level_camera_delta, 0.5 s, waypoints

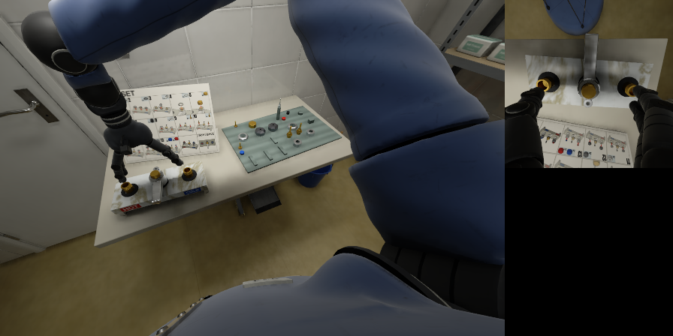R -342 444 375, 0 100 -3, -95 0 -33, 152, tips 0 -91 177, 15 87 179, -15 87 179. Base. Camera 593, 0 77 64, 100 0 0

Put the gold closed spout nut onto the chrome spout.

R534496539500498500473t500516500i500483499m500482499
